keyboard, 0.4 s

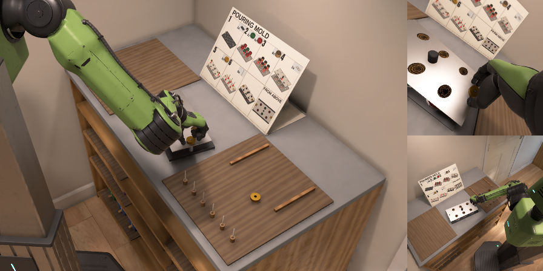R -28 1055 1081, -2 100 -2, 85 3 53, 38, tips 15 19 124, 24 72 125, 6 72 125, -10 40 65. Base. Camera 1120, 1 69 72, 100 -1 0

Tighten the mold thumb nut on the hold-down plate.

> a2 f1 s1 i3 q35 l4 x14 thumb 0 6 0 index 0 -5 0 middle 0 -6 0 ring 0 0 1
